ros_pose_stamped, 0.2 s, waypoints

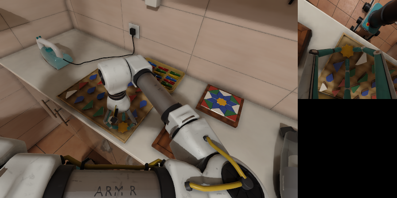R 363 -188 41, 0 0 -100, -3 100 0, 43, tips 0 -30 198, 24 14 198, -24 14 198. Base. Camera 144 -430 598, 56 31 -76, 54 -84 5
pose: {position: {x: 0.3628, y: -0.1884, z: 0.0414}, orientation: {x: -0.014, y: 1.000, z: -0.001, w: 0.001}}
gripper: {position: 0.0435}
thumb: {thumb_x: 0.0000, thumb_y: -0.0300, thumb_z: 0.1984}
index: {index_x: 0.0236, index_y: 0.0136, index_z: 0.1978}
middle: {middle_x: -0.0236, middle_y: 0.0136, middle_z: 0.1978}
base: {forward: 0.0000, left: 0.0000, turn_left: 0.000}

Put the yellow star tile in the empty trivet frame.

pose: {position: {x: 0.3630, y: -0.1887, z: 0.0283}, orientation: {x: -0.010, y: 1.000, z: 0.002, w: -0.002}}
gripper: {position: 0.0616}
thumb: {thumb_x: 0.0000, thumb_y: -0.0368, thumb_z: 0.1995}
index: {index_x: 0.0321, index_y: 0.0187, index_z: 0.1992}
middle: {middle_x: -0.0321, middle_y: 0.0187, middle_z: 0.1992}
base: {forward: 0.0000, left: -0.0001, turn_left: 0.000}
